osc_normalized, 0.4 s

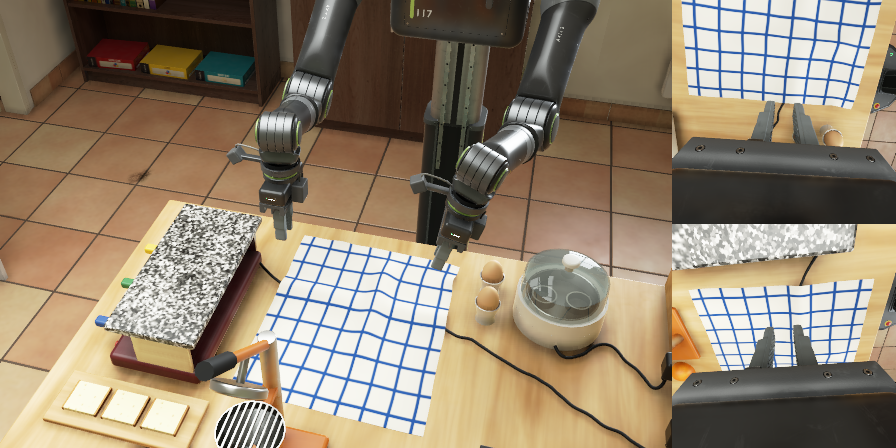R 655 -225 1101, 5 0 -100, -100 0 -5, 22. L 660 69 1103, 2 -24 -97, -100 -1 -2, 22. Camera 1641 159 2025, -73 -21 -66, -27 96 -1

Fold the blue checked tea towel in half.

[0.120, -0.003, 0.037, 0.000, 0.075, -0.004, 0.59, 0.119, -0.009, 0.035, 0.036, 0.032, 0.001, 0.60]
